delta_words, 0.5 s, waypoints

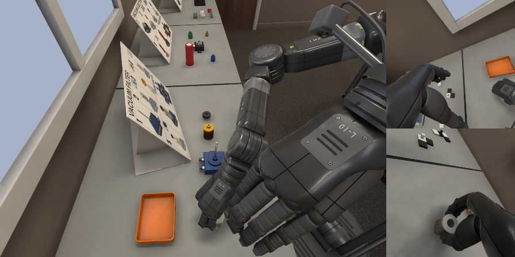R 46 565 192, 0 100 0, -71 0 -70, 30, tips 15 23 124, 24 68 125, 7 68 125, -10 40 59, -21 40 54. L 95 257 112, 0 100 0, 91 0 42, 96, tips 15 12 123, 21 -106 124, 4 -106 125, -13 -107 122, -28 -104 102. Camera 1457, -2 74 67, 100 3 0

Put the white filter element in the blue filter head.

R left 1 up 36 away 5 close 15t501516496i499491498m500492497r500501497l500501498
